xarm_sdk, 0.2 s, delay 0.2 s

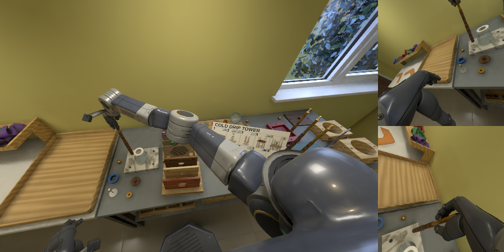R 693 113 296, -2 -1 -100, 90 44 -3, 11, tips 15 33 124, 24 57 125, 6 62 125, -10 43 56, -22 42 51. L 298 297 175, 12 3 -99, -95 -28 -13, 96, tips 15 12 123, 21 -106 124, 4 -106 125, -13 -107 122, -28 -104 102. Base. Head -26 46. Camera 106 -34 783, 63 -30 -72, -44 -90 0
right.set_servo_cartesian([692.9, 113.3, 296.4, -178.5, 0.1, 116.3])
right.set_gripper_position(98)
right.move_thumb(15.1, 33.1, 124.4)
right.move_index(23.8, 56.7, 125.4)
right.move_middle(5.6, 61.6, 125.3)
right.move_ring(-10.4, 42.6, 56.3)
right.move_little(-22.0, 41.7, 51.1)
left.set_servo_cartesian([297.6, 297.1, 175.0, -172.6, -0.2, -73.5])
left.set_gripper_position(850)
left.move_thumb(15.0, 12.0, 123.1)
left.move_index(21.1, -105.7, 124.2)
left.move_middle(4.0, -106.2, 125.3)
left.move_ring(-12.5, -106.9, 121.6)
left.move_little(-28.2, -104.4, 102.2)
base.move(0.0, 0.0, 0.0)
head.move(-25.8, 45.7)

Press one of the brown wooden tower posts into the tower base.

right.set_servo_cartesian([693.5, 112.1, 294.5, -178.4, 0.1, 116.3])
right.set_gripper_position(237)
right.move_thumb(15.1, 25.7, 124.4)
right.move_index(23.7, 68.5, 125.5)
right.move_middle(6.1, 68.1, 125.3)
right.move_ring(-10.4, 40.6, 62.2)
right.move_little(-20.9, 39.2, 57.5)
left.set_servo_cartesian([297.8, 296.8, 175.1, -172.6, -0.1, -73.5])
base.move(0.0, -0.1, 0.0)
